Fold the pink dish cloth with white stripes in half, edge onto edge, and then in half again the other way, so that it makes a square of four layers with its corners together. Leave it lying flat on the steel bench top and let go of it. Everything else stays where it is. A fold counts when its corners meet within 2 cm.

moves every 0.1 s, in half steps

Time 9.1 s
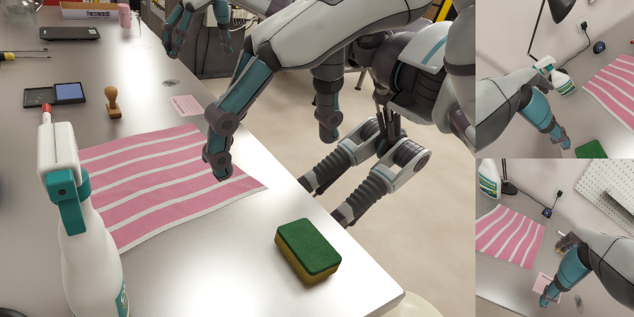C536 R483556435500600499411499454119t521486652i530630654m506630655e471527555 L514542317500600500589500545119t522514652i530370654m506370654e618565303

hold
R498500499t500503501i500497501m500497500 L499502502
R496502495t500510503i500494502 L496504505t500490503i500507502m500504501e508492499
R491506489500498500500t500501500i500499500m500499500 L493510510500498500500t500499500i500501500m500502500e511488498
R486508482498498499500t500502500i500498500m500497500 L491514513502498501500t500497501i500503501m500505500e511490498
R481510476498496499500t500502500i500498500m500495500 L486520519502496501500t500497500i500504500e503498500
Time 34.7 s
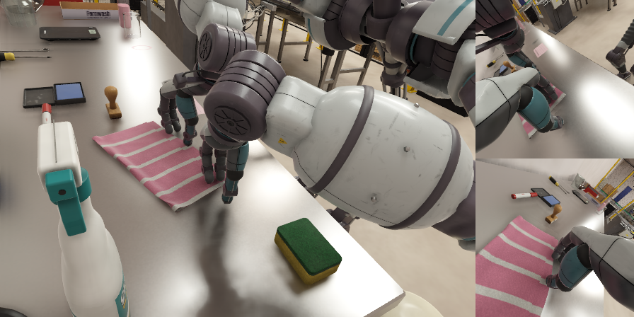C536 R474597404500600499432501574045t521525653i530590654m506590655e475497485 L502595361502600494534494406045t521474653i530408655m506409654e611562308

L502506494498506499500i500501500
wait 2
Li500502500
Li501503500
Ri501502500
L500506497498502499500i501503499
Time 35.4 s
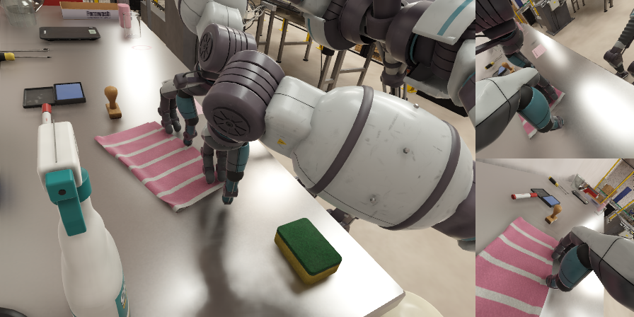C536 R475597404500600499432500574045t521525653i530590655m506590655e475497485 L502595360502600494532494406045t521474653i530409655m506409654e610562308

R500512500 L501504496498504499500
Ri500502500 L502504494498506499500
Ri500502500 L503504492498506499500
L502504494498506499500
L502504494500506500500i499501500m500501500
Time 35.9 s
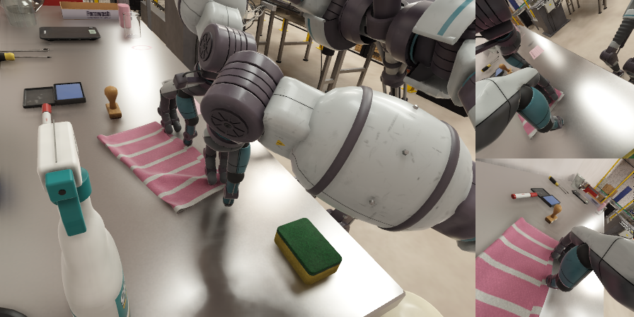C536 R475597404500600499432501574044t522526653i530591654m506590655e475497485 L503595359502600494528493404045t521474653i530410654m506409654e610562308

Rt499500501
hold
L500504497
R499512502503500500500
hold
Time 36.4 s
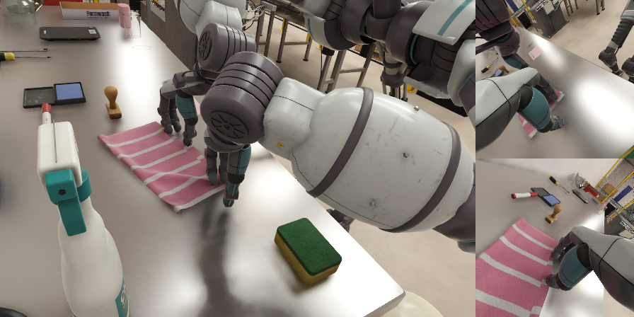C536 R475597404500600499433501574044t521526654i530591654m506590655e475497485 L503595359502600494527494404044t521474653i529410654m506410654e610562308

Rt499499500 L500502497
R499510502 L500498497
R499504502i499501501 L498492499i501501501
R499492502 L497482500
R500474500t499499499 L493474500i500499500
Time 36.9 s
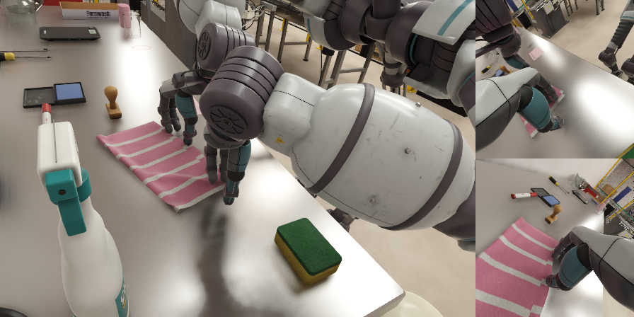C536 R474596404500600500432501574045t521526654i529592655m506590655e475497485 L503593359502600494526494404044t521474653i530410655m506410654e610561308

R501448498e512466507 L488470499e486482499
R501432498499498502500t501500500i501499499 L476472499501496498500
R504428495498496503500 L456478505504490495500
R503434492495492506500 L435484512506484495500
R502440487494490508500 L417492519509480494500
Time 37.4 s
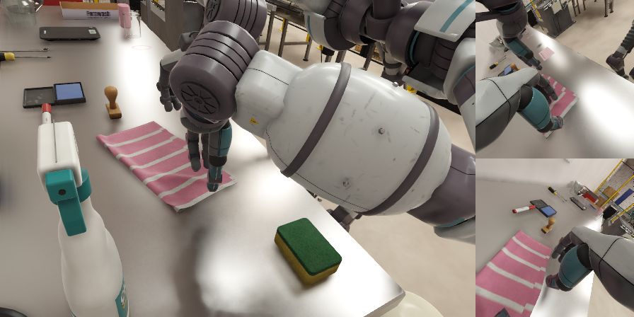C536 R475579403497600497430500571045t521525654i530591654m506590655e478488488 L493587360505600497534496406044t521474653i530410655m506410654e601559309

R503450485494490508500 L410492521510476493500
R509460481492490507500 L412482525509476494500e425492524
R512472477492490507500 L416470523506478495500
R514484471494490508500 L422454522508482496500
R518496466495490506500e512490477 L426448523508482496500
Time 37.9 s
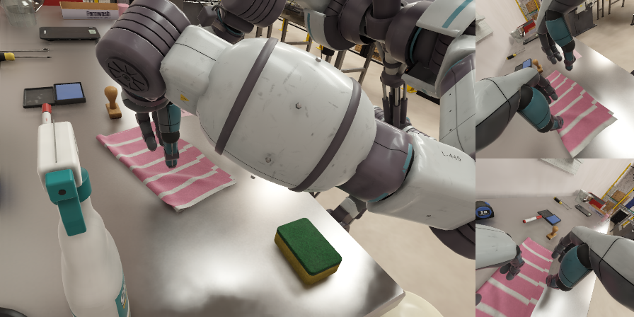C536 R477571397491599492424498565045t521525654i530591654m506590655e481482488 L472580367512599507550501413044t521474653i530410655m506410654e582557316

R519500464494490505500 L429446520507484498500
R515500469494492505500 L437452518504486498500
R511498478496496505500 L455464514504490498500
R507500488498496503500 L473478510503492500500
L489490502
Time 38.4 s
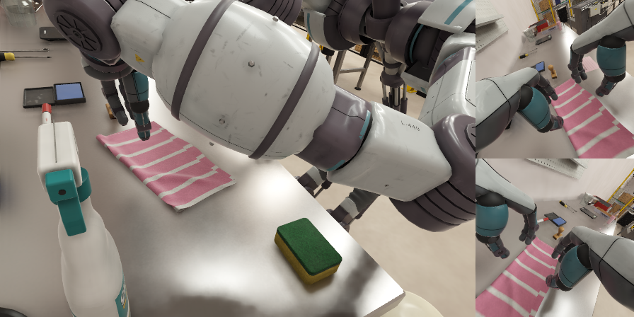C536 R480571391488598488420497560045t521525654i530591654m506590655e483481483 L460570371514598513558502419044t521474653i530410655m506410654e570552322

R501500498
L500500500
hold
R500502500
R498510499 L500510503
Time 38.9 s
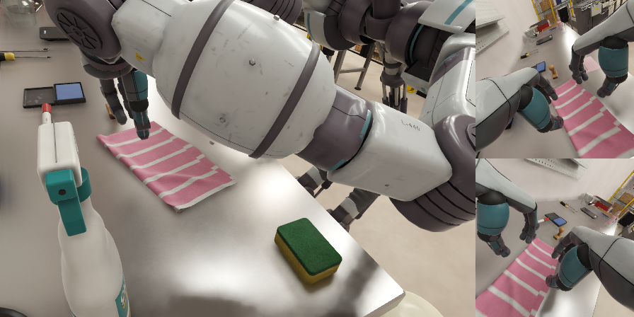C536 R480571391488598487420498560045t521525654i530591654m506590655e483481483 L460570371513598512558503419044t521474653i530410655m506410654e570552322

R496524499 L501522506e504504498
R490548500500498500500 L502546511500498500500
R486568499 L501566516
R484578501500496500500 L501580518500496500500
R486576499e487538488 L503576517
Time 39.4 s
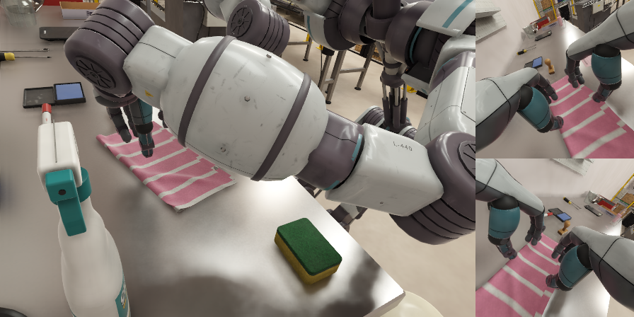C536 R477586390488599488419498559045t522525654i530591654m506590655e480488481 L460584374513598513560502420044t521474653i530410655m506410654e572558322

R490562500e491528489 L505562511500498500500
R497546500e495518489 L502546507
R500532500e496516492 L502536501
R502530501 L502532501
R500522500 L500526500
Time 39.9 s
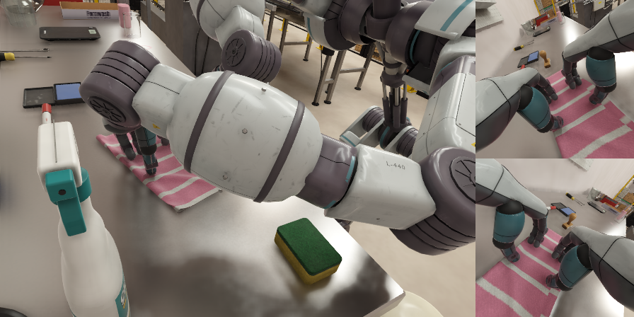C536 R476596390488598487419498559045t521525654i530591654m506590654e478494479 L461595375513598513560502420044t521474653i530410655m506410654e574564322

R500514500 L500518500
R500512500 Lm500499501
hold
L498512499m500498501
Lm499498501
Rt499500499
R498508499 L498508499m499497502
R498498499 L498496499
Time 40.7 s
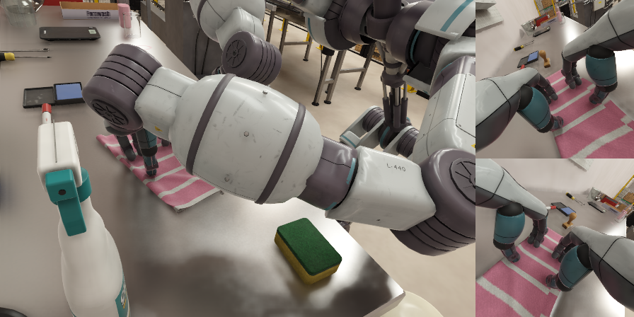C536 R476596390488598487419498559045t522525653i530591654m506590654e478495478 L461595375512598513560503420044t521474653i530410655m506411654e574565322

R498490496t499500500m500501501 L497490498e497486498
R496490495 L494492498m500497501
R496498495 L494500498m501500500
R498510496 L497512500m501501499
R498518499 L498516499m500502499
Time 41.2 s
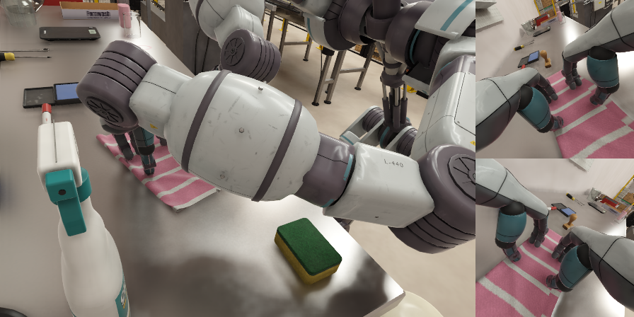C536 R476596390488598487419498559045t521525653i530591654m506591655e478495478 L460595375513598513560502420045t521474653i530410655m506408655e573564322

R498514499 L498514499
R501512498t500502500i500498500m500497500 L501512498t500497500i500502500m500503500
R502512497t501505500i500497500m500499500 L504512495t501493499i500504500m500501500
R504512495t501513498i499492499m500496499 L505512494t501485497i500509498m500504499
R502512494t502520496i499488498m500494499 L504512491t502479495i500513497m500506499
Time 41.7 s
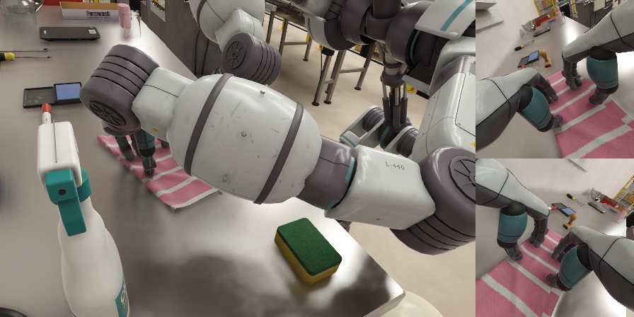C536 R476596389487598487419497559038t522530653i530587654m506589653e478495477 L460595375512598513560503420035t522468652i530414654m506411653e574564322

R502510494t501519496i500488497m500493499 L503510492t501482495i500511497m500507499
R505508494t501513497i500491498m500493500 L505508494i500508499
R505506494t500507498i500494499m500494500 L505506494t500494499i500505499m500505500
R505506494498500499500t500505499i500495499m500495500 L506506492t500496500
R505504494t500504499i500495499m500496500 L505504494t500496500i500503500m500504501
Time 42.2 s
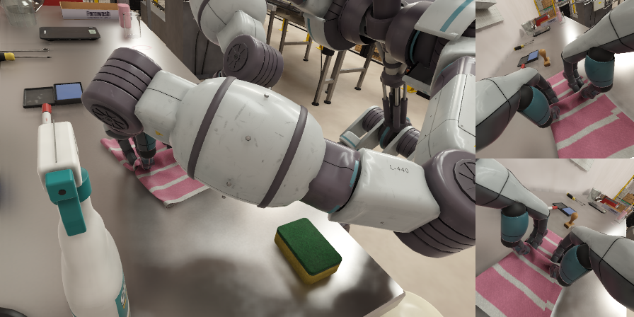C536 R477597388487598487419497558005t523550648i529573652m506579652e479496476 L461596374512598513560503420006t523449648i530427651m506420652e575565321

R506504495t500504499i500496499m500496500 L506504495t500496500i500504500m500504501
R506504495t500504499i500496499 L506504495t500496499i500505499m500504500
R505504494t500505499i500495499m500497500 L505504494t500495499i500506499m500504500
R504502495 L505504494t500494498m500503500
R502502497t500505499i500494499m500497501 L504502495i500507498m500503500
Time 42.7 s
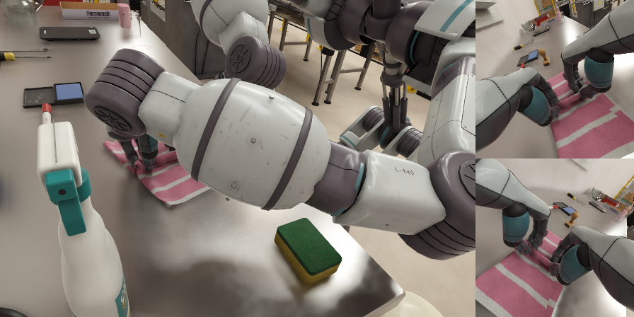C536 R478597386488598487419498558001t523552649i530572652m507574651e479496475 L463596373512598513560503420001t523448649i530428652m507425652e577565321

Rt500506499i500493499 Lt500492498m500503500
R501502498t500507498i500493498m500497500 Li500507498
Rt500508498i500492498m500497500 Li500508498
Rt501509497i500491497m500496499 Lt501491497i499509497m500503500
R500502500 L501502498
R500500500t500510497i499490497 L501500498i499510497
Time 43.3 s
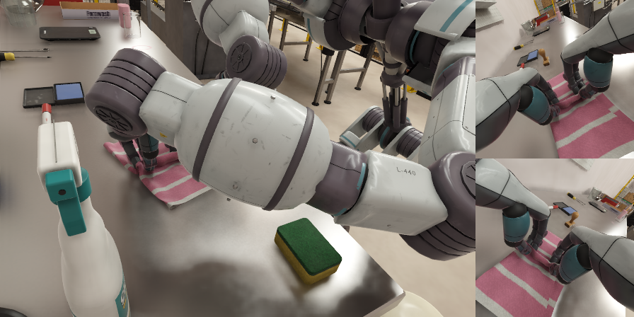C536 R478596386488598487419498558000t523552650i530571653m507571652e479496475 L463596372513598513560503420000t523448650i529428653m507428652e577564321

R500498500t500510497m500497500 L500498497t501490497i500510497
R500496500 L498496499m500503500
R500496500t501511496i500489496m500496499 L500496500t501489496i500510496
R500496500 Lt501489496i500511496m500503499
Rt501512496 L500498500t501488496i500512496m500503499
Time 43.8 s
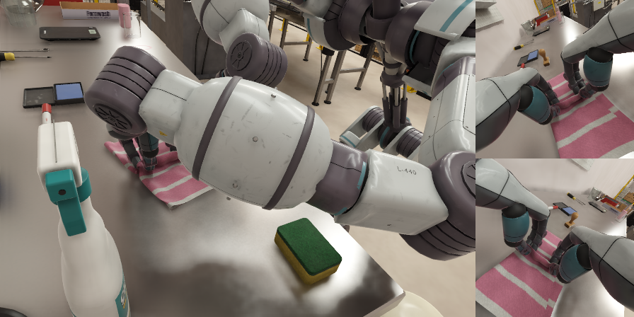C536 R479596386488598487419498558000t523552650i530571653m506569653e479495475 L463595372513598513560502420000t523448650i530428653m507429653e577564320

hold
hold
R500496500i499488496m500496499 L500496500m500503499
R500490500t500511496i499489496 L500490500t500489496i499512496
R500482500t500510496m500497499 L500482500t500490496
R500476500i500489497m500497499 L500474500i499511496
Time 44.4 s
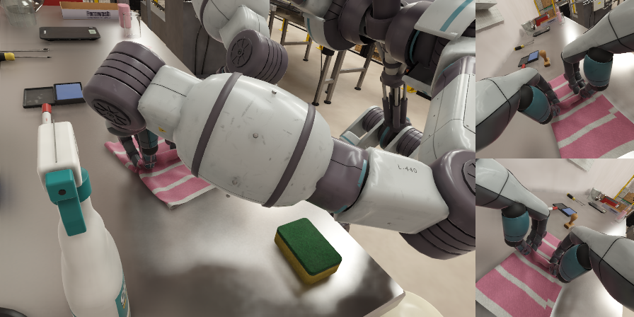C536 R479594386488598487419498558000t523552651i530571654m506569653e479494475 L463593372513598513560502420000t523448651i530428654m506431653e577563320

R500466500t500509497i500490497 L500466500
R500458500e509472509 L500460500t500490497i500511497e495476496
R500454500e510468510 L500456500t500491497
R500456500 L500454500
R500466500 L500466500t500490496
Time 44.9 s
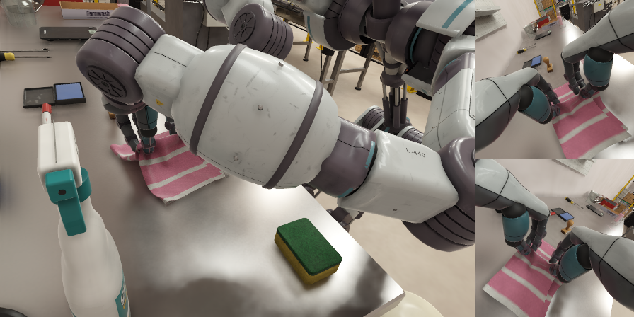C536 R479584386488598487419498558000t523551651i530570654m506569653e481488478 L463583372513598513560502420000t523448651i530429655m506431653e575558320

R500478500 L497476500
R498488499 L498488499
hold
hold
hold
R504494501 L504494501
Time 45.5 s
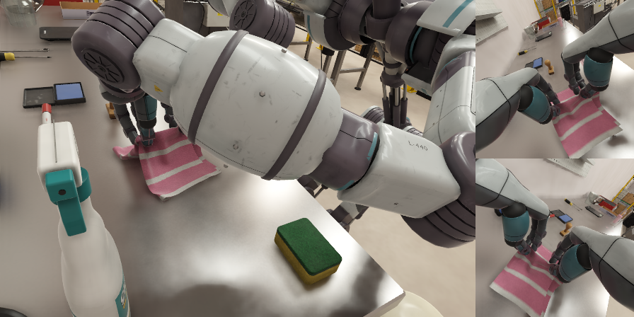C536 R479580386488598487419498559000t523551651i530570654m506569653e481487479 L463580372513598513560502420000t523449651i530429655m506431652e575557320

R510484500 L509486501498500499500
R521470498498502499500 L520470500498502499500
R533458499497504498500 L530456502497504498500
R547448500497506498500 L543446502497506498500
R558444498496508495500 L554444505496508495500e525468483
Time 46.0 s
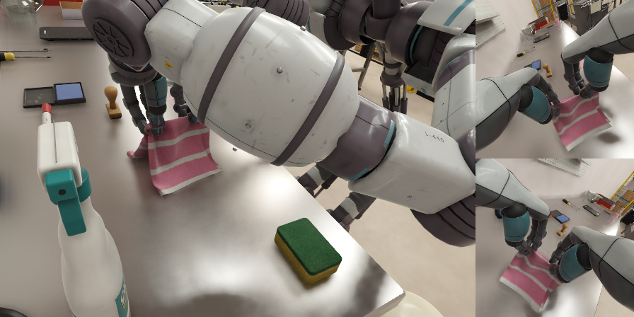C536 R485572386489598485420500560000t523551651i530570654m506569653e483483479 L469572372514598510558500419000t523449651i530429655m506431652e577553318

R570446496495508494500 L563446502495508494500
R575450496495510494500e523470489 L570448502493510492500
R580454496495510494500e526468484 L575452503493510492500
R581456497495510494500 L574456504495510494500
R568466505495510494500 L562464510495510494500
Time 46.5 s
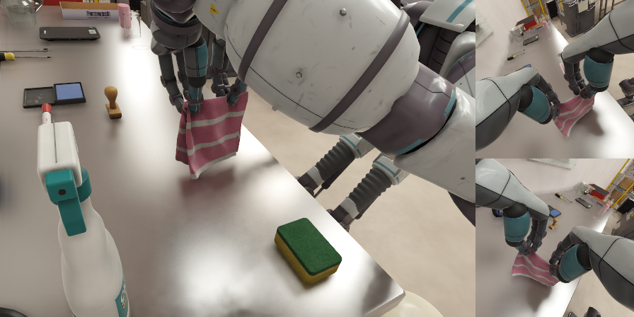C536 R504560385492598481426507567000t523551651i530570654m506569653e489475477 L487559373519598503552493415000t523449651i530429655m506431652e585546313

R548480515493508492500 L545478520494508491500
R516500529493506490500 L514498535493506490500
R491518543493502490500 L489518546491504491500
R468534554491502491500 L467536555490502490500e448496524
R457544558491500491500 L459544556490500490500e439498530
